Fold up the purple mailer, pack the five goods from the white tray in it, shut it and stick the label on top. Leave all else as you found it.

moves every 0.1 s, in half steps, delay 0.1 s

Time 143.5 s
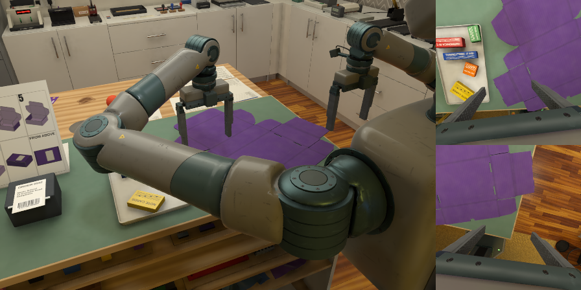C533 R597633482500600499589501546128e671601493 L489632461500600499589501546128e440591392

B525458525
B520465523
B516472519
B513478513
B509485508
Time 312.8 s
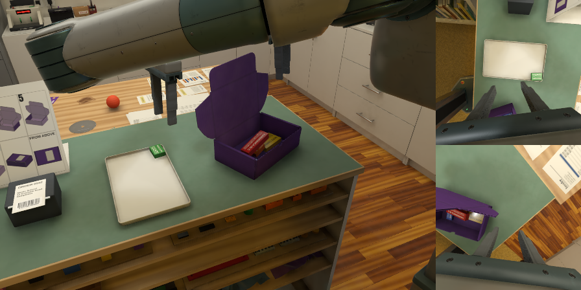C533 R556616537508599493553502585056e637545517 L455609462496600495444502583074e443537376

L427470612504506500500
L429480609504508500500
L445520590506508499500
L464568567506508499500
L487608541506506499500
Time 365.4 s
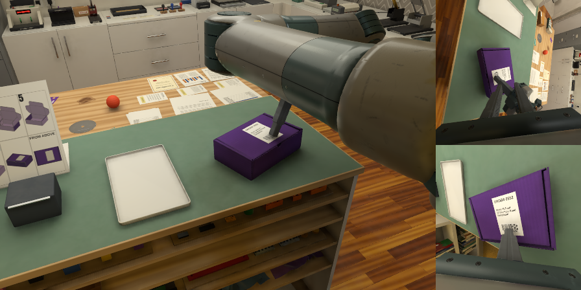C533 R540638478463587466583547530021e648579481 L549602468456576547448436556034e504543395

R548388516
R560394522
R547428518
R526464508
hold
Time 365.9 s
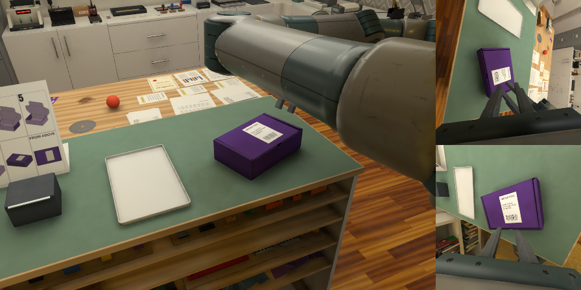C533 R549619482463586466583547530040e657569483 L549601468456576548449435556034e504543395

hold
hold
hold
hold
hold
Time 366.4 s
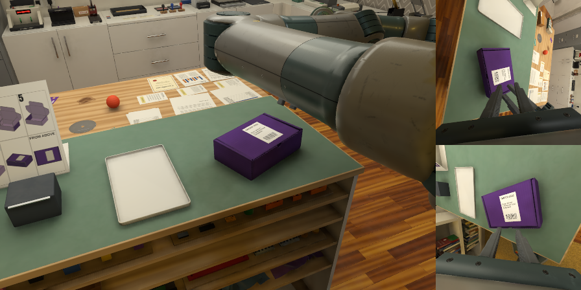C533 R550619482463586466583547530040e657569483 L549601468456576548448435556034e504543395

R501500496
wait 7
R499500496
hold
hold
hold
hold
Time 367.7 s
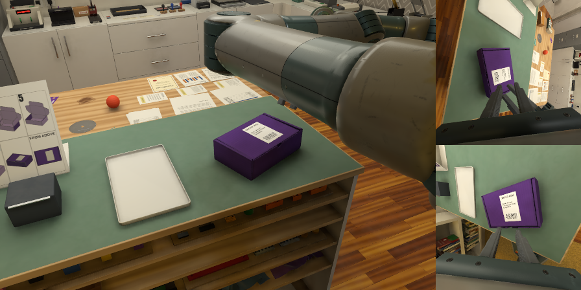C533 R550619482463586466583547530040e657569483 L549601468456576548448435556034e504543395

hold
hold
hold
hold
hold
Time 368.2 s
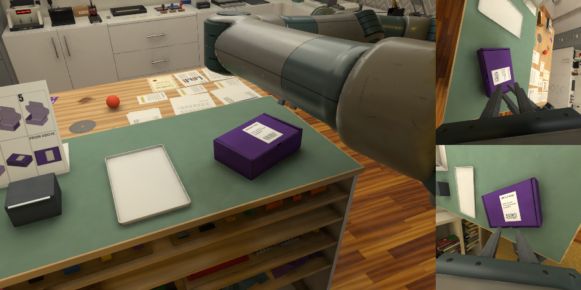C533 R550619482463586466583547530040e657569483 L549601468456576548448435556034e504543395

done
